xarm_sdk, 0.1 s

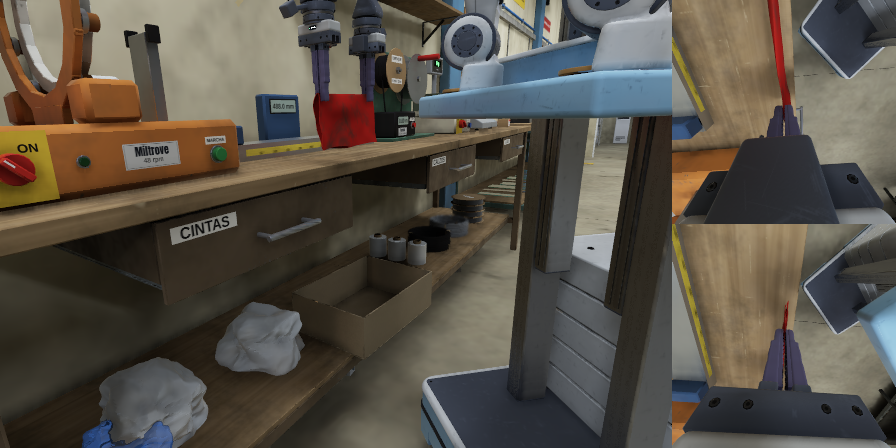R 473 -330 753, 0 0 -100, -71 70 0, 2. L 603 -199 752, -1 0 -100, -71 71 1, 2. Camera 715 662 707, -15 -95 -26, -99 16 -3
right.set_servo_cartesian([472.6, -330.1, 753.0, -179.9, -0.1, -134.8])
right.set_gripper_position(26)
left.set_servo_cartesian([602.7, -198.7, 751.7, 179.7, -0.4, -134.9])
left.set_gripper_position(25)

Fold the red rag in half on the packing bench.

right.set_servo_cartesian([473.1, -330.1, 752.3, -180.0, 0.0, -134.8])
right.set_gripper_position(0)
left.set_servo_cartesian([602.3, -198.8, 751.8, 179.7, -0.3, -134.9])
left.set_gripper_position(0)
